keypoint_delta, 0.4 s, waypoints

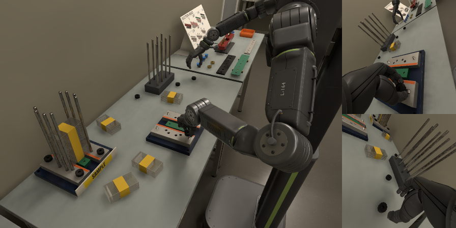R 144 603 1247, 0 100 0, -97 0 -25, 45, tips 13 11 105, 17 69 105, 3 69 105, -11 69 102, -23 71 91. L 76 617 686, 0 100 0, 32 0 -95, 19, tips 14 -23 104, 19 -53 104, 5 -56 105, -8 -36 47, -18 -35 43. Base. Camera 691, 0 61 79, 100 -1 0

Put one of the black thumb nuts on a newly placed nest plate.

R500500500504500501495500499t500500500i500500500m500500500r500501500l500500500 L501501503495500514505500486t500488496i500501500m500510496r500500499l501501501 B500500500
